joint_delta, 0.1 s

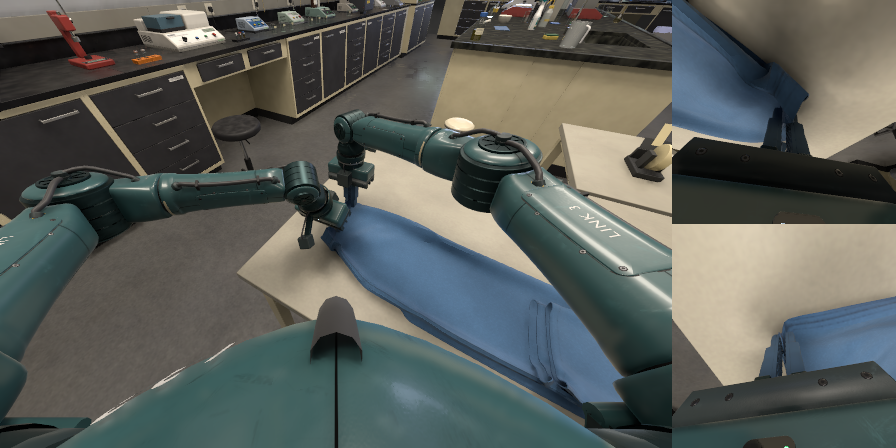R joints 86 0 -100 39 95 -85 -110, 584 -42 21, -7 -5 -100, -50 -86 8, 7. L joints 77 26 -91 101 62 -65 51, 489 2 22, 32 -29 -90, 50 86 -9, 8. Torso joints 327. Base. Head 0 48. Camera 107 0 453, 67 0 -74, 0 -100 0

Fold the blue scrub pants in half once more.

R504512502519499498507501 L504497501503506490503497
